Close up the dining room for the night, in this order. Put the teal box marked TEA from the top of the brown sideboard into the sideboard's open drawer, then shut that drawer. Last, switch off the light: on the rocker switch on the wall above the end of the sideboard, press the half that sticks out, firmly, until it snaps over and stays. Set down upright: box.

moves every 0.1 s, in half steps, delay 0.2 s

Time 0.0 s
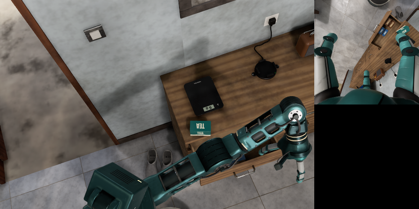C563 R571796336500600500471500596148t500416653i573542653m427542653e509762330

hold
R498502510495496498500t500506500i495497500m505497500
R499506525489490496500t500512500i490494500m510494500
R496510542484484495500t500511500i490494500m510494500e491524540
R496512554479480493500t500509500i491495500m509495500e485526550
R493514562475478490500t500506500i491495500m509495500e482532558
R488512566472478489500t500505500i492495500m508495500e475538562
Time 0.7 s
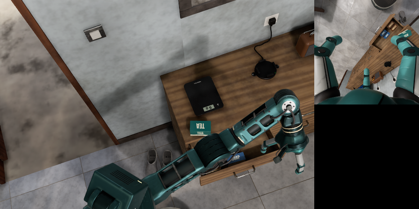C563 R571798343504599489461512592125t500429653i561535653m439535653e507766337

R479514573472476489500t500505500i497498500m503498500
R468516579472476489500t500506500i497498500m503498500
R453524584474476488500t500506501i488493500m512493500
R438524587478476487500t500498500i499499500m501499500
R427526586480476487500t500501499
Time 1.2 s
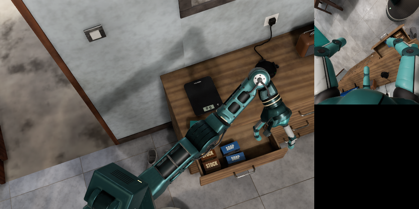C563 R566801360517593469447535577107t500437653i553531653m447531653e501777351

R420526582482476487500t500501499
R418526577487474487500
R419526570490474489500
R418526568492474488500
R418524568493474490500
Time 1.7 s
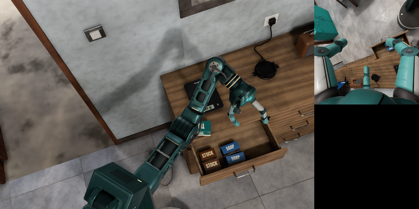C563 R544808384539584461436554554105t500439652i553530653m447530653e481806370

R414524570495474489500
R413524568496474491500
R414524565497472490500
R412524562497470490500
R412526560498470492500
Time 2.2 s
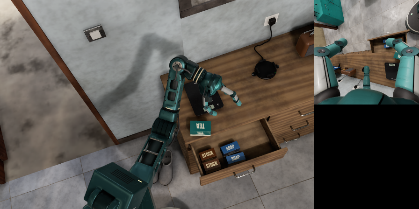C563 R522814403556577470431563535105t500439652i553531653m447531653e461820376

R410524561499470494500
R411524558499472494500
R412526556501472493500
R422524550501472493500
R436520541500476496500
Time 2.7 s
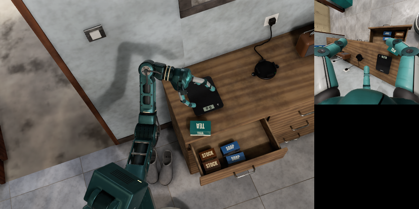C563 R498821419567573486429569514105t500439652i553531653m447531653e442829376

R459514525499484498500
R483506511
hold
hold
hold
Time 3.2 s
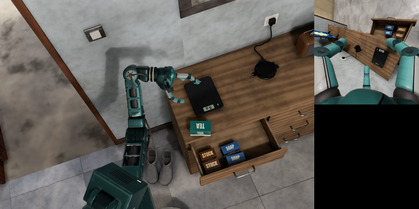C563 R489824426570571494430571505105t500439652i553531653m447531653e435832375

hold
hold
R500502500
R500510500e500510500
R502520499e500520500
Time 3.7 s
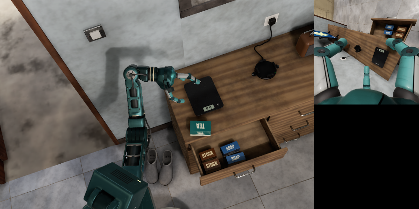C563 R489824426570571494429571506105t500439652i553531653m447531653e435832375

R500526500e500528500
R500530500e500532500
R500536500e500538500
R500544500e500544500
R500550500e499548498
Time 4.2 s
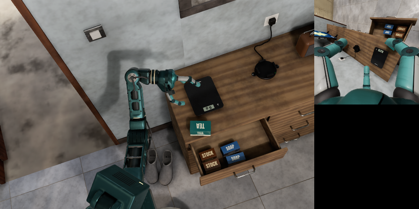C563 R489832425570571494429571506105t500439652i553531653m447531653e435839375

R500556500e500550496
R500548500e499546498
R500544500e500544500
R500540500e500542500
R500542500e500542500
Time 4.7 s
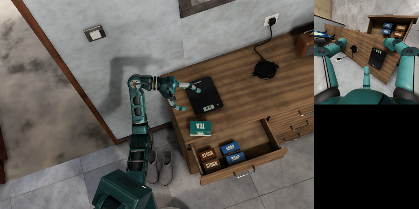C563 R489845425570571494429571506105t500439652i553531653m447531653e435852374

R500542500e500542500
R500540500e500542500
R500542500e500542500
R500540500e500542500
R500542500e500544500
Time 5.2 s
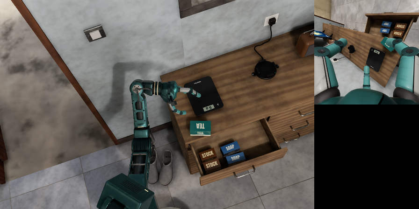C563 R489856425570571494429571506105t500439652i553531653m447531653e435863374

R500544500e500546500
R500548500e499548498
R500544500e500544500
R500544500e499544498
R500542500e500542500
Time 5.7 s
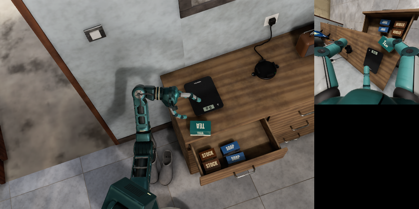C563 R489868426570571494429571506105t500439652i553531653m447531653e435875374

R500542500e500542500
R500538500e498540501
R500542500e500542500
R500542500e500542500
R499544498e499544498
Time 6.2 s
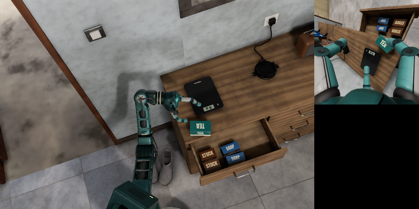C563 R489880426570571494429571506105t500439652i553531653m447531653e435887374

R499540498e500542500
R498540501e500542500
R498542501e500542500
R500542500e500542500
R500544500e500544500
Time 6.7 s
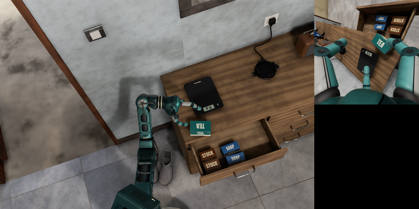C563 R489891426570571494429571506105t500439652i553531653m447531653e435898374

R500544500e500544500
R500544500e500544500
R500544500e500544500
R500542500e500544500
R500544500e500544500
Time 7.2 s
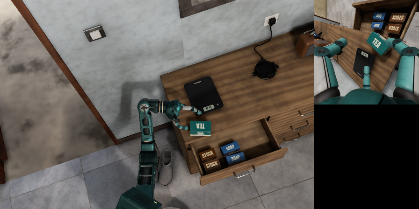C563 R489903426570571494429571506105t500439652i553531653m447531653e435910374

R500542500e500544500
R500538500e500542500
R500532500e499538503
R500524500e501530502
R500518500e500520500
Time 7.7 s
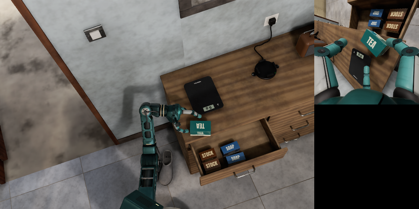C563 R489913426570571494429571506105t500439652i553531653m447531653e435921375

R500510500
hold
hold
hold
R513516494
R529532490
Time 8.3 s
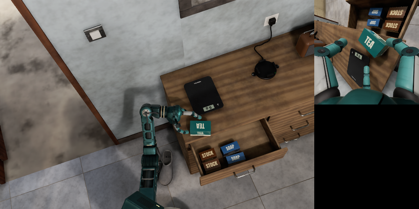C563 R489916426570571494429571506105t500439652i553531653m447531653e435923375

R539544489
R543546492t500505500i498499500m502499500
R542544495i497498500m503498500
R537540497t500505500
R530532496i497498500m503498500
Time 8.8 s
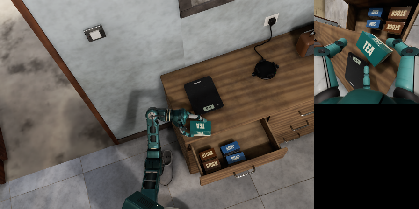C563 R498925423570571494429570506102t500442652i552530653m448530653e441930371

R523524497t500501500i496498500m504498500
R513514498t500501500
Ri496498500m504498500
R500500500t500500501i499499500m501499500
Rt500508500i490494499m510494499
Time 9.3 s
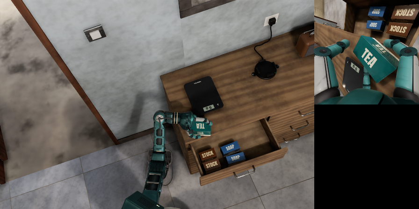C563 R504932423570571494429570506093t500445652i547527653m453527653e443932369

Rt500502500i498499500m502499500
Rt500506500i495497500m505497500
Rt500509500i494496500m506496500
Rt500512500i490494500m510494500
Rt500504499i495497499m505497499
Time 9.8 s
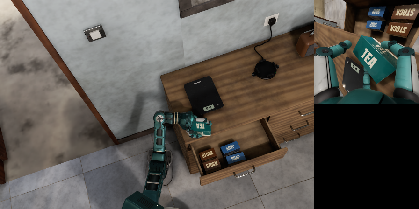C563 R504932423570571494429570506079t500451653i541524653m459524653e443932369

Rt500515495i479488493m521488493
Rt500526490i465480483m536479483
Rt500530488i458476477m542476477
Rt500516493i461478479m539478479
R500496500t500480509i497498501m503499501
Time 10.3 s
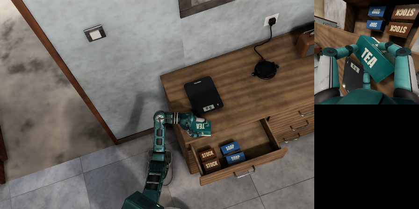C563 R504932423570571494429571506050t500479646i534520652m466520652e443932369

R503478496t500472511
R506458495t500475509i496498501m504498501
R515446495502500499500t500493502
R524448495t500502500i493496499m507496499
R519466497i492496499m508496498
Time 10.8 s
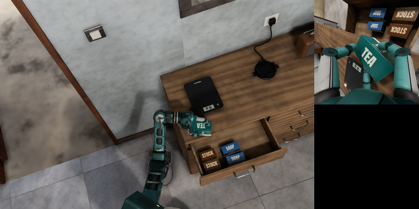C563 R505926422570571494429571506065t500460653i536521653m464521654e444930370

Ri492495498m508495498
Ri491495498m509495498
Ri490494498m509495498
Ri490494497m510494497
R504500498i489494497m511494497
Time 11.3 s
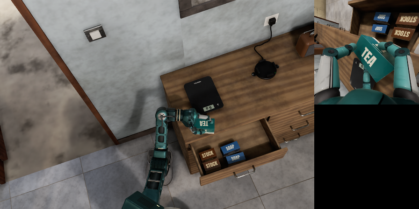C563 R508920422571571495430571506062t500463653i535520654m465520654e446928371

R523502493500494500500i488493497m512493497
R546506486500490500500i488493497m512493497
R565508478500486500500i487493496m513493496
R579508474500484500500m513492496
R593512471500480500500i486492496m514492496
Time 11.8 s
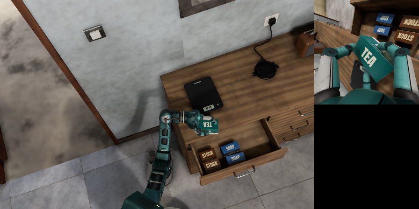C563 R514921420571571498429571502062t500463653i535520653m465520653e449930369

R601516469500478500500
R606522469500478500500i485491496m515491496
R606528471500480500500i485491495m515491495
R601540478501482497500i484491495m516491495
R591552486501486497500i483490495
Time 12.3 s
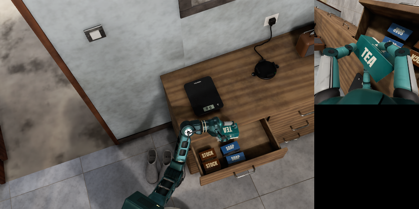C563 R543926412569571512430570488061t500463653i535520653m465520653e466938357

R585560491500488500500m517490495
R581562493500492500500i482490494m517490494
R573562495502494499500m518490494
R566560498i481489494m518489494
R557560503502496499500m519489494
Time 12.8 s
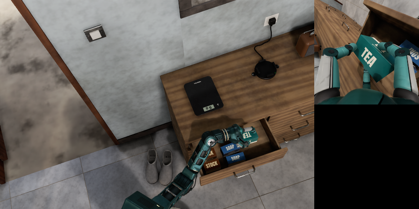C563 R566941409568571518432571481061t500463653i534520653m466520653e476939349

R550560506m519489493
R541564506500498500500i480488493m520489493
R529568508500498500500m520488493
R514568506i479488493
R504562503i478488493m521488493
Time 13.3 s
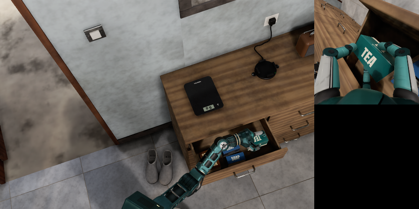C563 R579958410568571520432571480061t500463653i534520653m466520653e482935348

R500550500i478487492
R500540500500498500500m522487492
R498526501i477487492
R498516501m523487492
Ri476486492
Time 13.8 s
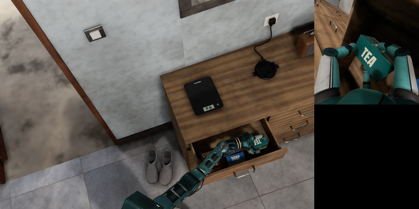C563 R579971411568571521432571480060t500463653i534520653m466520653e482934348

Ri476486491m524486492
Ri475486491m524486491
R500500500
Ri474485490m525486491
hold
Rt500497500i477487491m523487492
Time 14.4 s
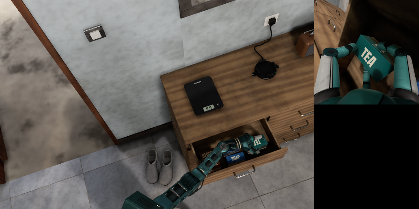C563 R579972411568571521432571480060t500463653i534520653m466520653e483934349

Rt500491500i482489493m518490493
Rt500486500i488493495m512493495
Rt500488500i491495496m509495496
Ri493496496m507496497
Ri494497497m505497498
Ri496498498m503498498
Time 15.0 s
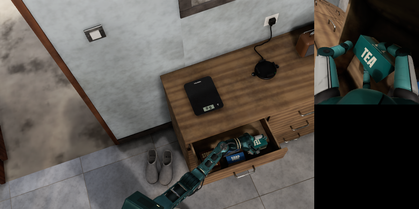C563 R579972411568571521432571480071t500449653i535520652m465520652e483934349

Ri498499499m502499499
Ri499500500m500500499
Ri501501501m499501500
Ri503502501m498501501
Ri504502501m497502501
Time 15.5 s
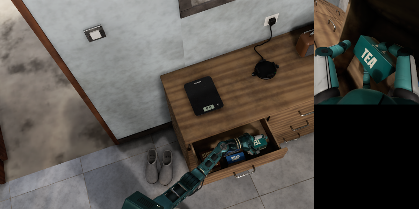C563 R579972411568571521432571480074t500448653i536521651m463521651e483934349

Ri506504501m495503501
Ri506504501m494503501
Ri505503501m495503501
Ri503502500
R500496500
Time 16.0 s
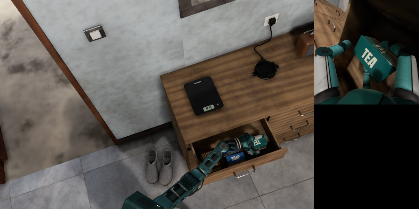C563 R579972411568571521432571480084t500448653i543525652m457525652e483934349

R500484500
R499470498
R495452498501502502500
R488436495504506503500t500503500i498499500m502499500
R479424484510508506500t500508500i493496500m507496500
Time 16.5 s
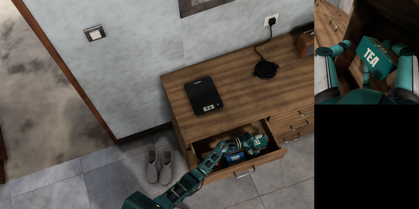C563 R579968411568571521432571480087t500448653i545526652m455526653e482935348

R469418469515510513500t500512500i490494500m510494500
R461422450520508517500t500512500i490494500m510494500
R459432436521506519500t500513500i490494500m511494500
R458452420523502520500t500513500i490494500m511494500
R460468411526500521500t500513500i490494500m511494500
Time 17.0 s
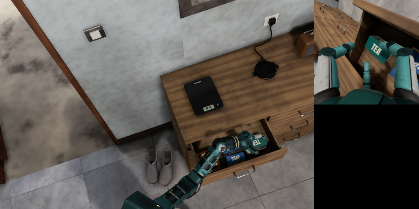C563 R571948403562574526425565493063t500461653i535520652m465520653e479942343

R461488405527498522500t500513500i490494500m511493500
R464504406527496522500t500513500i490494500m511493500
R463520409526494525500t500506499i489494500m511494499
R462532411526496525500t500505499i491495500m506497499
R458540416526496525500i495497500m504498500
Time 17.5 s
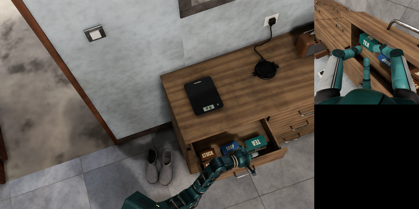C563 R560943380547576545414550505025t500482653i520512653m482511653e476953326

R453548420526498525500t500503499i497498498m503498498
R450554427526498525500t500509496i490494494m512493494
R449562438526498525500t500502499i496498498m504498498
R446570451524498526500t500505498i492495497m507496497
R445578465521498525500t500508496i488493493m511494493
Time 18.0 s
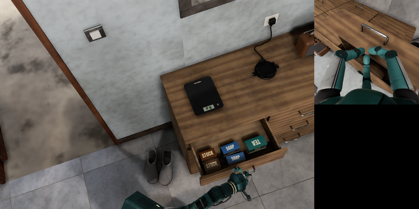C563 R547955360529571564405528512003t500490650i509505649m492504649e464963308

R449580483520500521500t500496502i504503503m495503503
R456578497519500520500
R467568505515500517500
R479554508511500513500t500498501
R490530507505500506500
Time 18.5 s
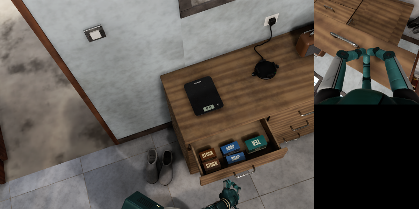C563 R533975354515561578401505515008t500487652i511506652m489506652e447968301

hold
hold
hold
R495498516
R489498532
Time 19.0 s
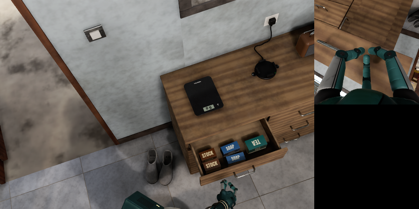C563 R531980356512559580401501515011t500486652i512507652m488507652e446968301

R486500543
R487500549
R482500558
R479500573m495503502
R477500583
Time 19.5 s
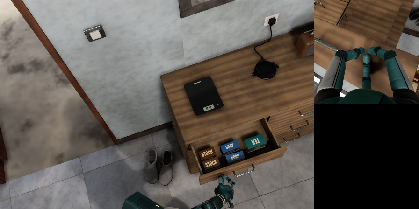C563 R528980366512559580401501515008t500486652i512507652m492505650e445968303

R476500586m493504503
R476500586m492505504
R476498586501500502500m492505504
R474496587m491505504
R475496589
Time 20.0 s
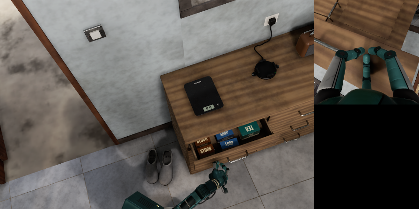C563 R522980387512559580401500515009t500486652i512507652m491505651e447967308

R474496587m491505503
R476496581m491505503
R477498570m490505503
R480498559
R485498546
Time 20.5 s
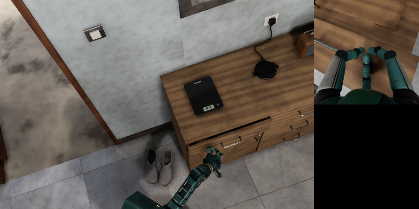C563 R516980408512559580401500515011t500486652i512507652m488507652e450965317

R488498535
R493498521m493504503
hold
hold
R498500510
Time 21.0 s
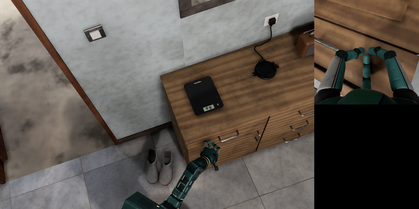C563 R514979414512558580401500515010t500486652i512507652m489506652e451964320

R500500504t500502500i498499500m497502502
R504496485t500505500i496498500m502499501
R510486462499500498500m503498500
R505464444501498497500t500505500i496497500m505497499
R495438442506498495500t500505500i496497500m505497499
R479418454508498494500t500505500i495497500m504497500
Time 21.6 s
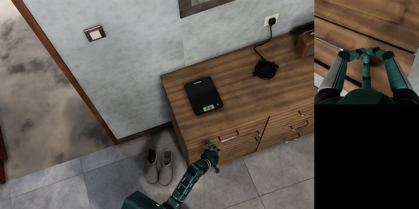C563 R515975407512558581401501514002t500491652i508505653m492505653e450965317

R466406468510496493500t500505498i494496497m506496497
R457398481511494490500t500516491i480488486m520489487
R453400490511494490500t500527482i467481471m532481472
R448402504512492492500t500533475i461478460m538478461
R444406517512490492500m538478461
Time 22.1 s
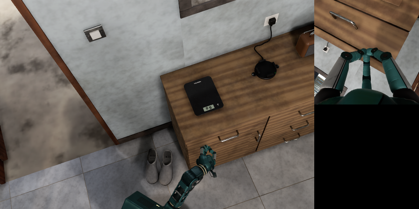C563 R506951399513549586401507511000t500494653i506503653m494503653e447966314

R439412530512490492500
R437422539512490492500
R435426544512490492500
R434426547512490492500
R434426551510488493500
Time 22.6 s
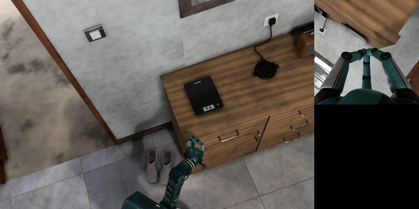C563 R489928407509539592401514504000t500494652i505503653m495503652e449963325

R433428554510488493500
R432428552510490493500
R434430551510490493500
R436430550510490493500
R436428550510490493500
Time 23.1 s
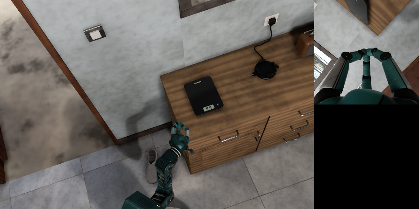C563 R471908421503530595402521496000t500494652i505503653m495503652e446956343

R437428552510490493500
R437430552510490493500
R435430553511490495500
R435430553511492495500
R434432551508492494500
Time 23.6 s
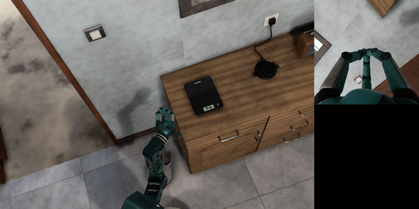C563 R456891434497523597404528490000t500494652i505503653m495503652e440947356

R433432549508490494500
R433432549508490494500
R433432549508492494500
R433430549508492494500
R434428547508492494500
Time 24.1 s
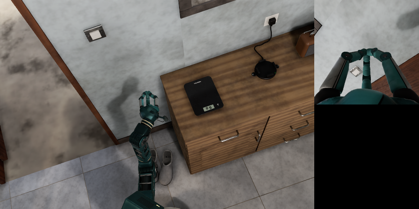C563 R436870449489515598407534484000t500494652i505503653m495503652e427930370

R432428547508492494500
R429428547508490494500
R432430547508490494500
R435430548508490494500
R435430548508490494500
